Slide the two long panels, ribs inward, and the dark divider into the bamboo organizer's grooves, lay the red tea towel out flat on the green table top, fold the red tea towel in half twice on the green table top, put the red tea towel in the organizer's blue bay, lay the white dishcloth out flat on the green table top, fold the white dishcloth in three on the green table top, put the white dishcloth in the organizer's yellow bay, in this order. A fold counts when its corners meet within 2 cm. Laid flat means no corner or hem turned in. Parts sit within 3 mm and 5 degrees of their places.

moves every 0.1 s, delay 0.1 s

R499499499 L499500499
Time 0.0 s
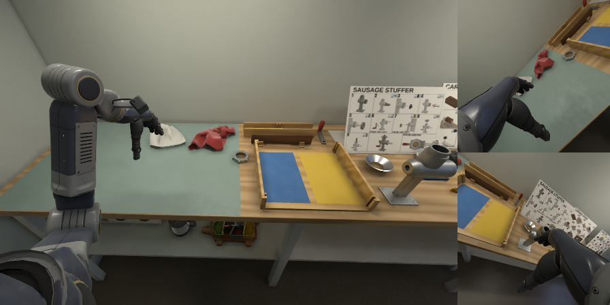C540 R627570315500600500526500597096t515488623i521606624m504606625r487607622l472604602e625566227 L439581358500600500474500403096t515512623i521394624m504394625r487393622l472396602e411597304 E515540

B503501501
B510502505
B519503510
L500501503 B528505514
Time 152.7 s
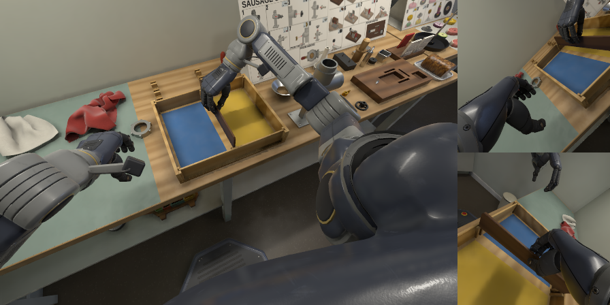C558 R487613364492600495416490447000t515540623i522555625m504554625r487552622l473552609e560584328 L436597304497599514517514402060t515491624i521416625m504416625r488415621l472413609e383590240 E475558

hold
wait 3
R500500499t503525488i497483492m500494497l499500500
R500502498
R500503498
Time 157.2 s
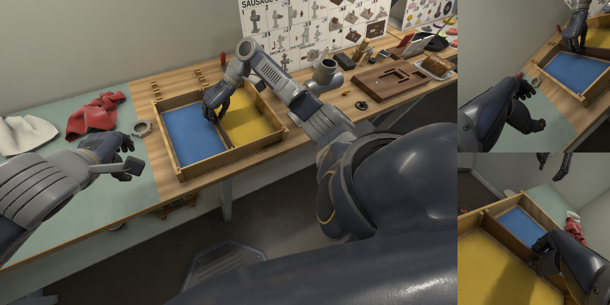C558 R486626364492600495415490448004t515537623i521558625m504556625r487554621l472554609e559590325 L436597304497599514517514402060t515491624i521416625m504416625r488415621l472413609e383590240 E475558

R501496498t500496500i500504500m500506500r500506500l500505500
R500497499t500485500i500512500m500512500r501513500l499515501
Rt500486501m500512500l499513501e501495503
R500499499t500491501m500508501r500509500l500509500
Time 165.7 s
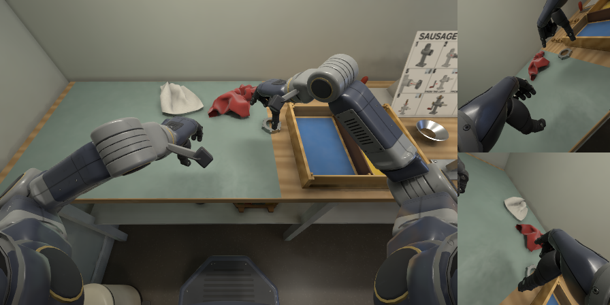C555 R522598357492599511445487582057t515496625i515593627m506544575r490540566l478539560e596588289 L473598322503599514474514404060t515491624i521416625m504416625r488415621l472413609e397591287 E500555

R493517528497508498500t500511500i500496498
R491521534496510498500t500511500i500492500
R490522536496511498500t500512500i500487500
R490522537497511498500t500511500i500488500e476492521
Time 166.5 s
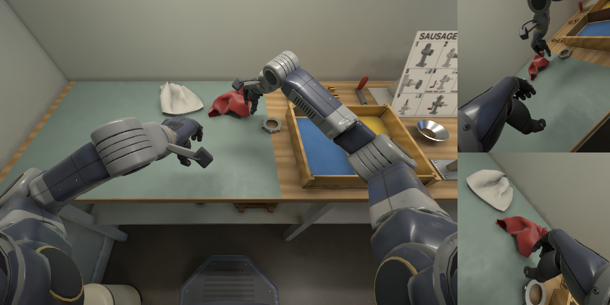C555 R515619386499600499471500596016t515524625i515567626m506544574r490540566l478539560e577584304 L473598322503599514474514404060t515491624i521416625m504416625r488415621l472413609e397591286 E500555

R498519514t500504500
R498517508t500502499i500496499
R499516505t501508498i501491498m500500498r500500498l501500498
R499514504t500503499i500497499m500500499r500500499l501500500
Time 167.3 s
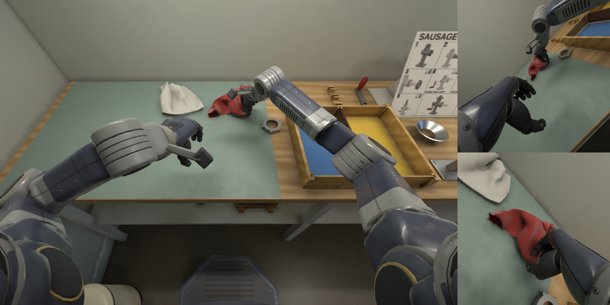C555 R514631391500600500472500596008t515530624i515563625m506544574r490540566l479539560e571587305 L473598322503599514474514404060t515491624i521416625m504416625r488415621l472413609e397591286 E500555

R500508500i500503501
R500507500t500499500
R500504499
Ri499503500
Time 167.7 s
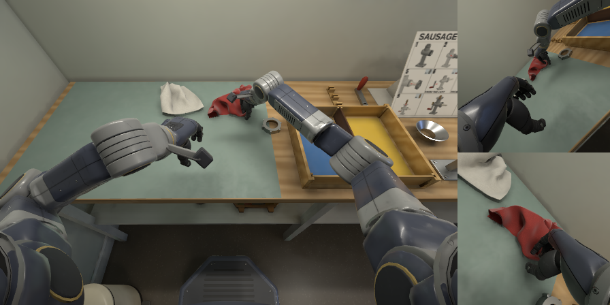C555 R514634392500600500472500596010t515528624i515564625m506544574r490540566l479539560e570588305 L473598322503599514474514404060t515491624i521416625m504416625r488415621l472413609e397591286 E500555

R501502499
R501502499
Ri499503501
Ri499504501
Rt500503500i499500501
Rt501506499i501497499l500500499
Rt500502500i500499500l501500500
Rt501506499i501494499m500500499r500500499l500500499
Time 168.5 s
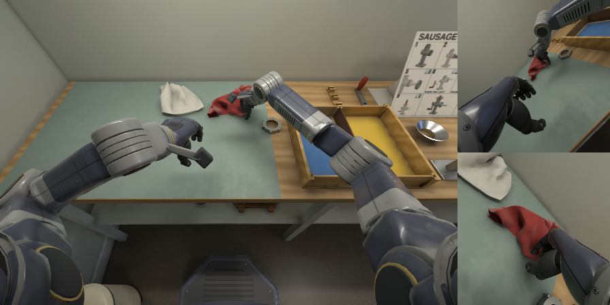C555 R514634392500600500472500596006t515532624i516562625m506544574r490540566l479539559e570588305 L473598322503599514474514404060t515491624i521416625m504416625r488415621l472413609e397591286 E500555

Rt500499501i500500501m500499500r499500500l500500501
Rt500504499i500497499r500500499l500500499
Rt499500501i499500501m500500501r500500501l500500501
Rt500504499i500497499m500501500r501500500l500500499
Rt501510497i502490497m500500497r500500498l500500498
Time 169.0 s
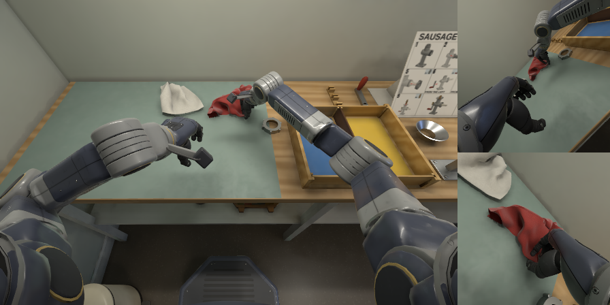C555 R514634392500600500472500596001t515535624i516559625m506543574r490540566l479539559e570588305 L473598322503599514474514404060t515491624i521416625m504416625r488415621l472413609e397591286 E500555

Rt502517494i503484494r500500497l501500497
Rt501516494i502485494m500500497r500500497
Rt502524489i504477489m500500497r500500497l501501498
Rt503524489i505475488m500500497r500500497l501500498
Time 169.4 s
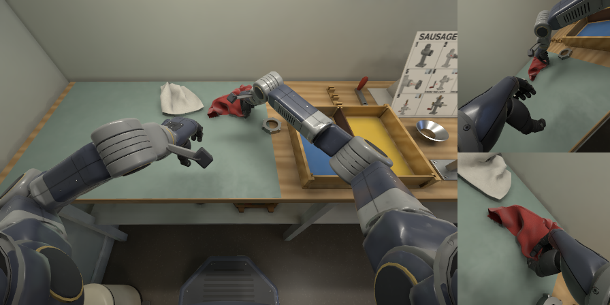C555 R514634392500600500472500596000t516540623i516557624m506544571r490540563l479539557e570588305 L473598322503599514474514404060t515491624i521416625m504416625r488415621l472413609e397591286 E500555

Rt503525488i505474487m500500497r500500497l500500498
Rm500500497r500500497l500500498
Rt503526487i505473486m500500497l500500498
Rm500500497r500501497l500501498
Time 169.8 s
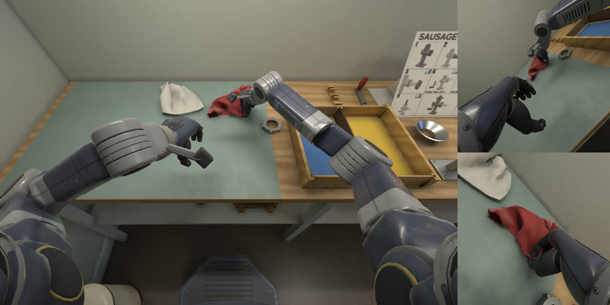C555 R514634392500600500472500596000t516540622i517556624m507544567r491540559l479540554e570588305 L473598322503599514474514404060t515491624i521416625m504416625r488415621l472413609e397591286 E500555

Rm500500497l500501498
hold
Rm500501498r499501499l500501499
hold
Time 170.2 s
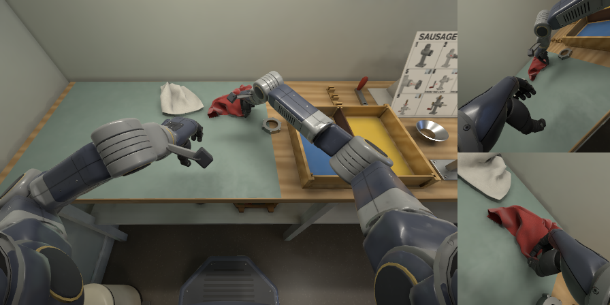C555 R514634392500600500472500596000t516541622i517556624m507545563r490542556l478542551e570588305 L473598322503599514474514404060t515491624i521416625m504416625r488415621l472413609e397591286 E500555

Rr499501499l500501499
Rr500502499
R501501498
R501500498
R501497498
R501494498t503525488
R500492498
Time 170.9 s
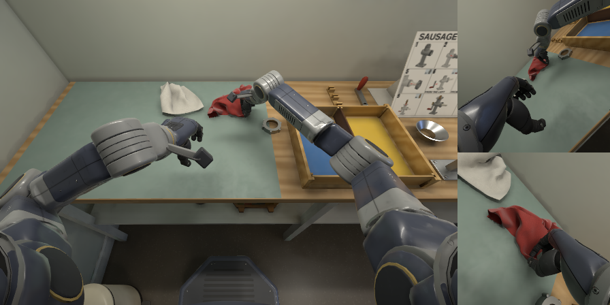C555 R514633392500600500472500596000t516541622i517556624m507545563r490543556l478542551e571587305 L473598322503599514474514404060t515491624i521416625m504416625r488415621l472413609e397591286 E500555

R500490499
R500488498
R500486497
R500483497
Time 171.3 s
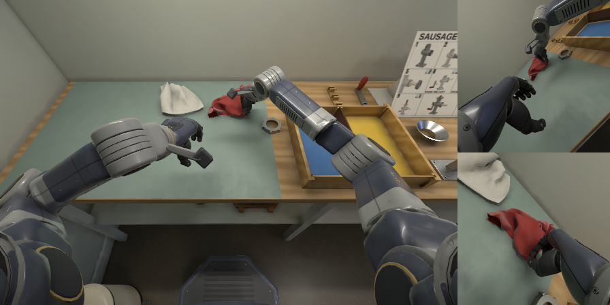C555 R514629391500600500472500596000t516541622i517556624m507545563r490543556l478542551e571586305 L473598322503599514474514404060t515491624i521416625m504416625r488415621l472413609e397591286 E500555

R499480497
R499478497
R499476497e503488505
R499472495503499501500
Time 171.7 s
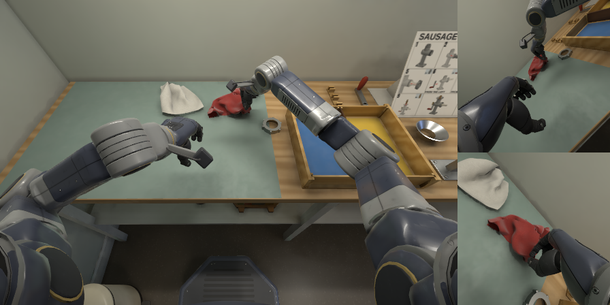C555 R514620391500600500472500596000t516541622i517556624m507545563r490543556l478542551e572582307 L473598322503599514474514404060t515491624i521416625m504416625r488415621l472413609e397591286 E500555

R498468494506498502500
R499465493507498503500t503525488
R501464492508497503500
R501464492508497503500e512493497
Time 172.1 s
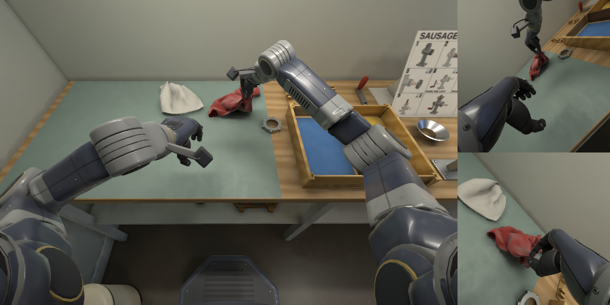C555 R513605389496600509469490595000t516541622i517556624m507545563r490543556l478542551e577580306 L473597322503599514474514404060t515491624i521416625m504416625r488415621l472413609e397591287 E500555

R500467492507497502500
R499476494505498502500i505472486
R499486496503499501500
R499493498
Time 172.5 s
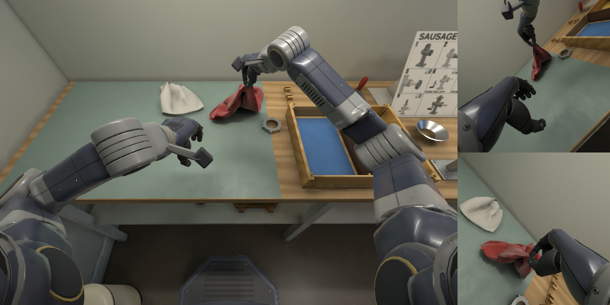C555 R513593387493598518467480592000t516541622i516556624m507545563r490543556l478542551e580578305 L473598322503599514474514404060t515491624i521416625m504416625r488415621l472413609e397591286 E500555

R500497499501500500500t504526487
hold
Ri506472485
hold
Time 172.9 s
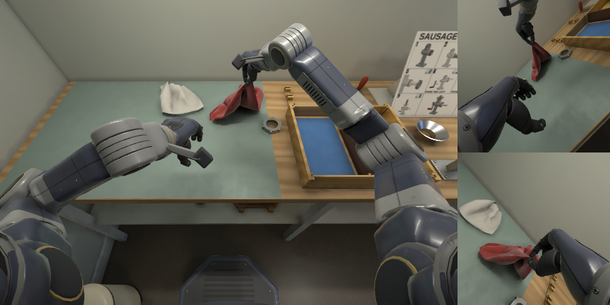C555 R513592386493598519466479592000t515541623i516556624m507545563r490543556l478542551e581578305 L473598322503599514474514404060t515491624i521416625m504416625r488415621l472413609e397591286 E500555

hold
hold
hold
hold
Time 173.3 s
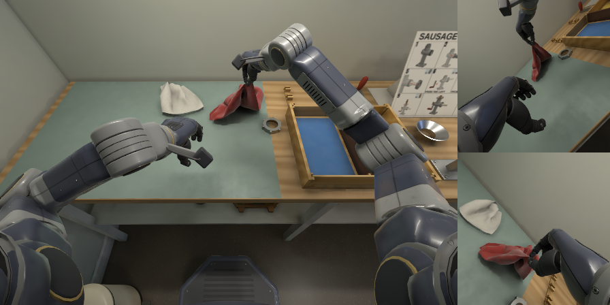C555 R513592386493598519466479592000t515541623i516556624m507545563r490543556l478542551e581578305 L473598322503599514474514404060t515491624i521416625m504416625r488415621l472413609e397591286 E500555

hold
hold
hold
hold
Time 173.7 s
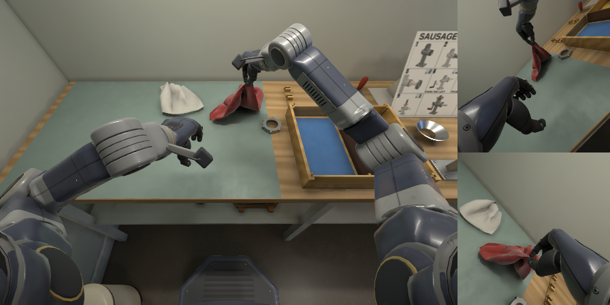C555 R513592387493598519466479592000t515541623i516556624m507545563r490543556l478542551e581578305 L473598322503599514474514404060t515491624i521416625m504416625r488415621l472413609e397591286 E500555

hold
hold
hold
hold
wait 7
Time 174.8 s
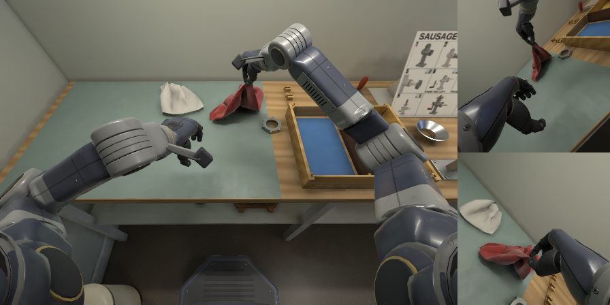C555 R513592387493598519466479592000t515541623i516556624m507545563r490543556l478542551e581578305 L473598322503599514474514404060t515491624i521416625m504416625r488415621l472413609e397591286 E500555

hold
hold
hold
hold
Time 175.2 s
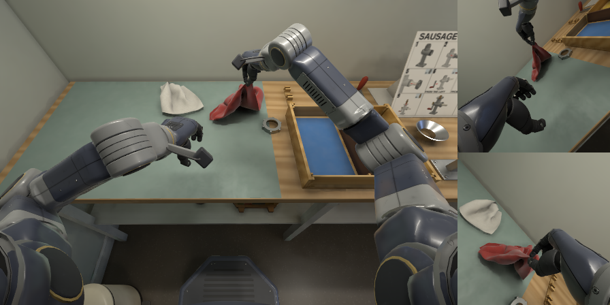C555 R513592387493598519466479592000t515541623i516556624m507545563r490543556l478542551e581578305 L473598322503599514474514404060t515491624i521416625m504416625r488415621l472413609e397591286 E500555

hold
hold
hold
hold
hold
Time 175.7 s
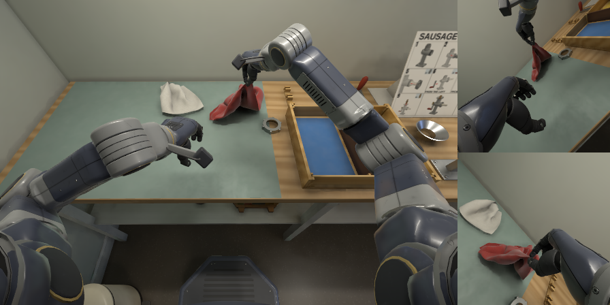C555 R513592387493598519466479592000t515541623i516556624m507545563r490543556l478542551e581578305 L473598322503599514474514404060t515491624i521416625m504416625r488415621l472413609e397591286 E500555

hold
hold
hold
hold
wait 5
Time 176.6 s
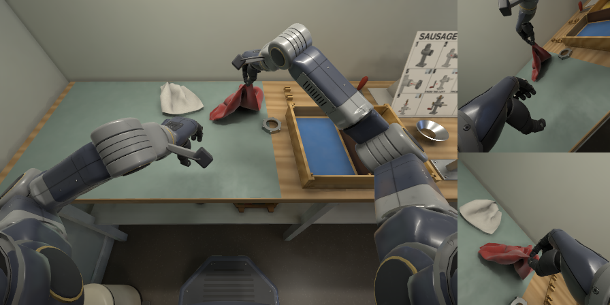C555 R513592387493598519466479592000t515541623i516556624m507545563r490543556l478542551e581578305 L473598322503599514474514404060t515491624i521416625m504416625r488415621l472413609e397591286 E500555

hold
hold
hold
hold
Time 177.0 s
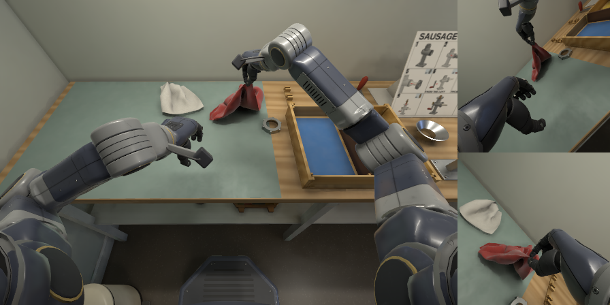C555 R513592387493598519466479592000t515541623i516556624m507545563r490543556l478542551e581578305 L473598322503599514474514404060t515491624i521416625m504416625r488415621l472413609e397591286 E500555

hold
hold
R500494497501499501500
R499487495503499502500
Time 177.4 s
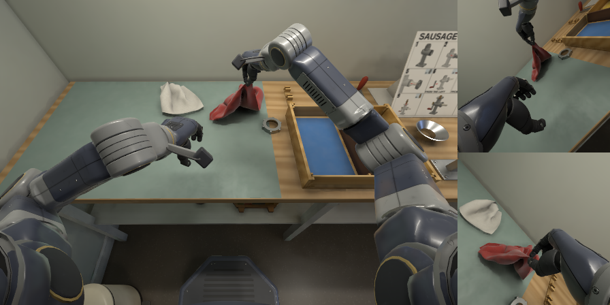C555 R513592386492598520466479592000t515541623i516556624m507545563r490543556l478542551e581578305 L473598322503599514474514404060t515491624i521416625m504416625r488415621l472413609e397591286 E500555

R499477493505498502500
R499467491507497503500e508492499
R499463490508497503500
R498462489508497503500
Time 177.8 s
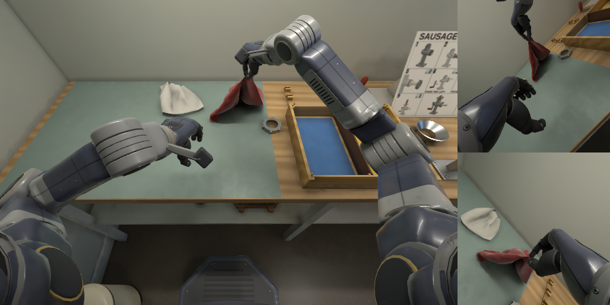C555 R512579383487595529464468588000t515541623i516556624m507545563r490543556l478542551e584575304 L473598322503599514474514404060t515491624i521416625m504416625r488415621l472413609e397591286 E500555

R497461488509496504500
R497462487508496504500
R498463485507497504500e506490499
R498463484507497504500
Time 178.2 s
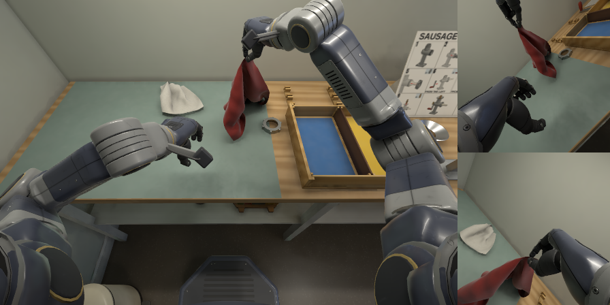C555 R510564379481590538461457582000t516541623i516556624m507545563r490543556l478542551e586572304 L473598322503599514474514404060t515491624i521416625m504416625r488415621l472413609e397591286 E500555

R498464483507497504500
R497465482507498503500
R496464483507498503500
R496463484507497504500e503487502
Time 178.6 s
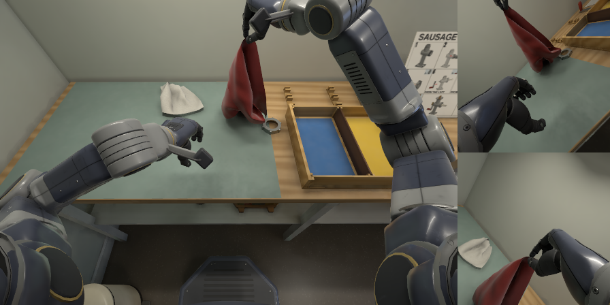C555 R509548373475585547461447575000t516541623i516556624m507545563r490543556l478542551e587569304 L473598322503599514474514404060t515491624i521416625m504416625r488415621l472413609e397591286 E500555

R497465483507497504500
R499468483506498503500
R499476487505498502500
R498485492503499502500
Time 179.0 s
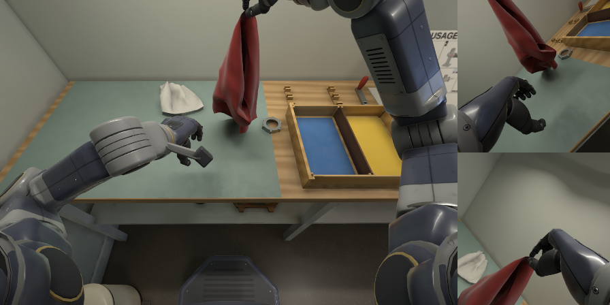C555 R508532366468578555461437567000t516541623i516556625m507545563r490543556l478542551e588563305 L473597322503599514474514404060t515491624i521416625m504416625r488415621l472413609e397591287 E500555

R499492496
hold
hold
hold
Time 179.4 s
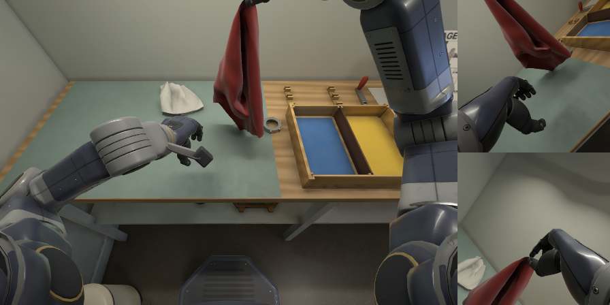C555 R507530365468577555462436567000t516541623i516556624m507545563r490543556l478542551e588562305 L473597322503599514474514404060t515491624i521416625m504416625r488415621l472413609e397591287 E500555

R500500499
hold
R500500499
hold
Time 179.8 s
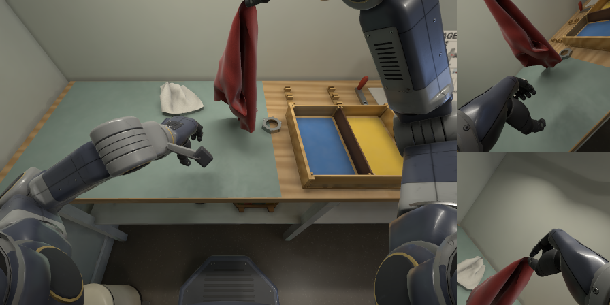C555 R507530365468577555462436567000t516541623i516556624m507545563r490543556l478542551e588562305 L473597322503599514474514404060t515491624i521416625m504416625r488415621l472413609e397591287 E500555

hold
hold
hold
hold
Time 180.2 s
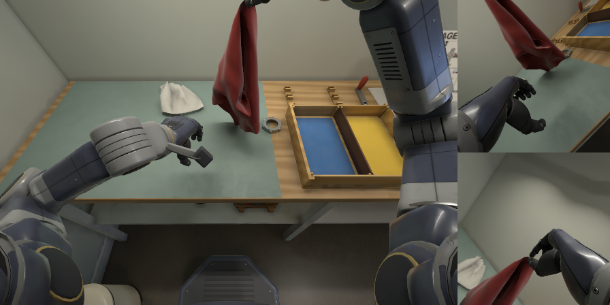C555 R507530365468577555462436567000t516541623i516556624m507545563r490543556l478542551e588562305 L473597322503599514474514404060t515491624i521416625m504416625r488415621l472413609e397591287 E500555

hold
hold
hold
hold
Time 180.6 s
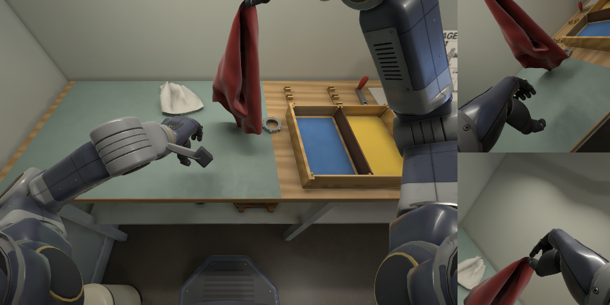C555 R507530365468577555462436567000t516541623i516556624m507545563r490543556l478542551e588562305 L473597322503599514474514404060t515491624i521416625m504416625r488415621l472413609e397591287 E500555

hold
hold
hold
hold
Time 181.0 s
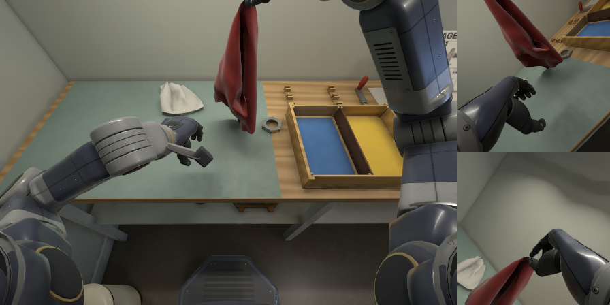C555 R507530365468577555462436567000t516541623i516556624m507545563r490543556l478542551e588562305 L473597322503599514474514404060t515491624i521416625m504416625r488415621l472413609e397591287 E500555

hold
hold
hold
hold
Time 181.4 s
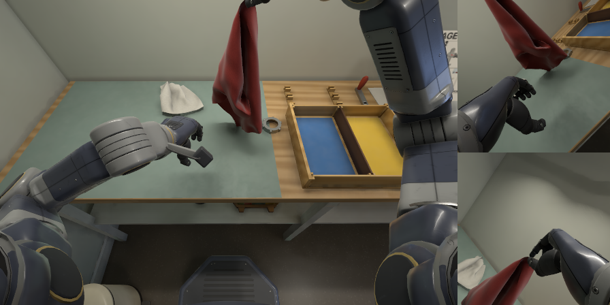C555 R507530365468577555462436567000t516541623i516556624m507545563r490543556l478542551e588562305 L473597322503599514474514404060t515491624i521416625m504416625r488415621l472413609e397591287 E500555

hold
hold
hold
hold
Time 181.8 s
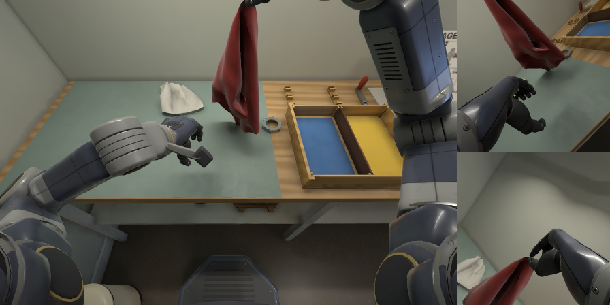C555 R507530365468577555462436567000t516541623i516556624m507545563r490543556l478542551e588562305 L473597322503599514474514404060t515491624i521416625m504416625r488415621l472413609e397591287 E500555

hold
hold
hold
hold
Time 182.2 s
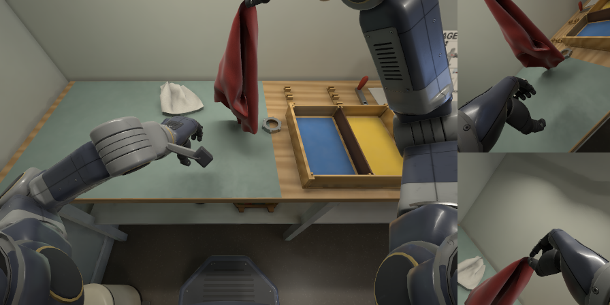C555 R507530365468577555462436567000t516541623i516556624m507545563r490543556l478542551e588562305 L473597322503599514474514404060t515491624i521416625m504416625r488415621l472413609e397591287 E500555

hold
hold
hold
hold
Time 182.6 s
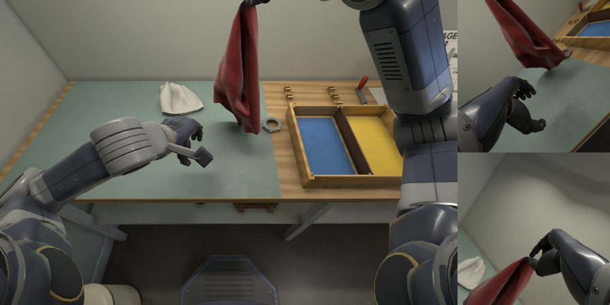C555 R507530365468577555462436567000t516541623i516556624m507545563r490543556l478542551e588562305 L473597322503599514474514404060t515491624i521416625m504416625r488415621l472413609e397591287 E500555

hold
hold
hold
hold
